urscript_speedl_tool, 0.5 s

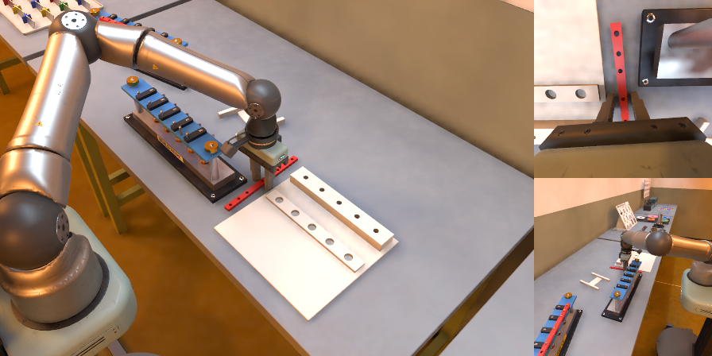R -14 769 739, 0 100 0, -71 0 70, 30. Camera 782, 0 72 70, 100 1 0

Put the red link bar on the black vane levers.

speedl(in_tool([0.000, 0.000, 0.001, 0.00, 0.00, 0.00]), a=5)
rq_move(255)
